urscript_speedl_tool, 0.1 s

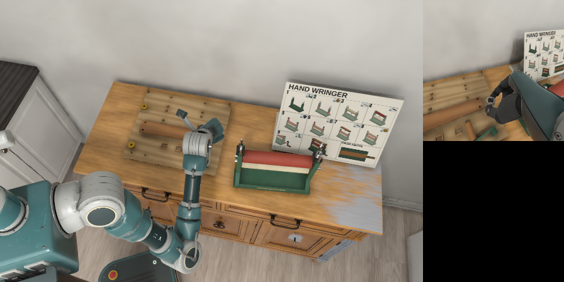R -48 1028 613, -33 87 37, 79 3 61, 7, tips 15 31 124, 16 60 125, 7 45 63, -10 42 56, -22 42 51. Base. Camera 1256, -2 88 48, 100 2 0

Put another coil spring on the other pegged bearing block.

speedl(in_tool([-0.100, 0.087, -0.182, -0.25, -0.02, 0.37]), a=5)
rq_move(255)
set_thumb([0.000, 0.000, 0.000])
set_index([0.000, 0.000, 0.000])
set_middle([0.000, 0.000, 0.000])
set_ring([0.000, 0.000, 0.000])
set_little([0.000, 0.000, 0.000])
set_base([0.000, 0.000, 0.00])
